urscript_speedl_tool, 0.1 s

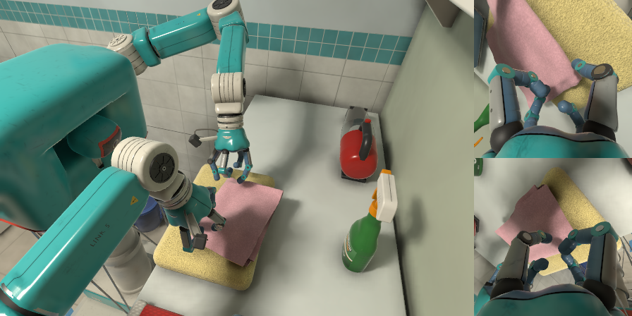R -53 447 309, 35 93 15, -89 27 36, 25, tips 0 -11 120, 19 0 91, 0 28 112, -19 0 91. L -7 466 461, 5 91 -40, -92 20 33, 46, tips 0 45 123, 19 0 91, 0 -15 123, -20 0 91. Camera 568, 0 66 76, 100 0 0

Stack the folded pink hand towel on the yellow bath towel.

speedl(in_tool([-0.019, 0.050, 0.028, 0.57, -0.06, 0.13]), a=5) # right
rq_move(198) # right
set_thumb([0.000, 0.000, 0.000]) # right
set_index([0.000, 0.000, 0.000]) # right
set_middle([0.000, 0.000, 0.000]) # right
set_ring([0.000, 0.000, 0.000]) # right
speedl(in_tool([-0.002, -0.001, 0.004, -0.02, -0.01, -0.02]), a=5) # left
rq_move(161) # left
set_thumb([0.000, 0.000, 0.000]) # left
set_index([0.000, 0.000, 0.000]) # left
set_middle([0.000, 0.000, 0.000]) # left
set_ring([0.000, 0.000, 0.000]) # left
